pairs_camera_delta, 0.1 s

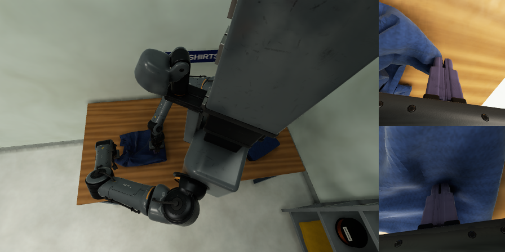R -244 182 1286, -22 55 80, 94 -11 33, 1. L -512 217 1189, -30 38 88, -93 10 -36, 2. Base. Camera 1271, 8 -44 -89

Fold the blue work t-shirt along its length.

R: position x=+2 y=+2 z=+4 rotation rx=+0.1 ry=+0.1 rz=-0.1 grip=+5 | L: position x=+3 y=-5 z=-10 rotation rx=+0.2 ry=+0.8 rz=-0.4 grip=-1 | base forward=+0 left=+0 turn_left=+0.0
